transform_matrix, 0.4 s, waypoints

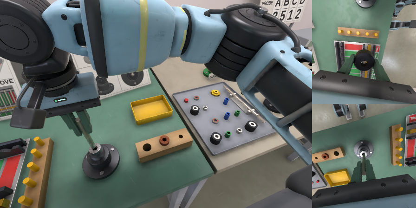R 457 57 962, 0 0 -100, 0 100 0, 11. L 444 281 983, 0 0 -100, -99 14 0, 52. Base. Camera 217 -28 1231, 67 -24 -70, -34 -94 0
right matrix: -1.000 0.000 0.000 0.457 0.000 1.000 0.001 0.057 0.000 0.001 -1.000 0.962; gripper: 0.011
left matrix: -0.142 -0.990 0.000 0.444 -0.990 0.142 -0.001 0.281 0.001 0.000 -1.000 0.983; gripper: 0.052
base: 0.000 0.000 0.000

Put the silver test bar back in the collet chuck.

right matrix: -1.000 0.001 0.001 0.455 0.001 1.000 0.002 0.055 -0.001 0.002 -1.000 0.945; gripper: 0.000
left matrix: -0.142 -0.990 0.000 0.444 -0.990 0.142 0.000 0.280 0.000 0.000 -1.000 0.984; gripper: 0.043
